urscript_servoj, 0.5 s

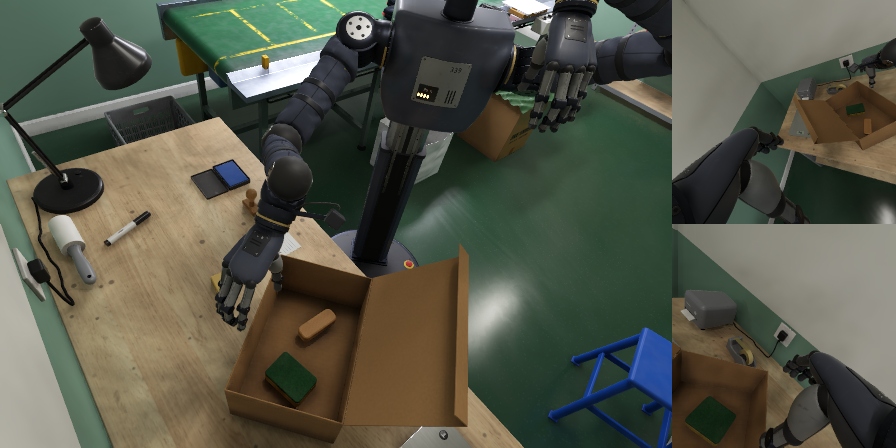R joints 56 25 -23 75 16 -81 40, 735 -312 250, 20 6 -98, 89 -44 15, 88, tips 15 -5 124, 21 98 125, 4 98 125, -12 99 122, -27 95 107. L joints 131 33 -80 105 97 -101 73, 437 86 540, 0 0 -100, -100 0 0, 96, tips 15 12 123, 21 -106 124, 4 -106 125, -13 -107 122, -28 -104 102. Torso joints 830. Camera 1073 -217 870, -66 2 -75, -12 99 13
servoj([0.9782, 0.4338, -0.4097, 1.3125, 0.2710, -1.4094, 0.6965]) # right
rq_move(22) # right
set_thumb([0.015, -0.005, 0.124]) # right
set_index([0.021, 0.098, 0.125]) # right
set_middle([0.004, 0.098, 0.125]) # right
set_ring([-0.012, 0.099, 0.122]) # right
set_little([-0.027, 0.095, 0.107]) # right
servoj([2.2944, 0.5708, -1.4008, 1.8353, 1.6913, -1.7577, 1.2812]) # left
rq_move(0) # left
set_thumb([0.015, 0.012, 0.123]) # left
set_index([0.021, -0.106, 0.124]) # left
set_middle([0.004, -0.106, 0.125]) # left
set_ring([-0.013, -0.107, 0.122]) # left
set_little([-0.028, -0.104, 0.102]) # left
set_torso([0.830])

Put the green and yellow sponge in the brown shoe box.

halt
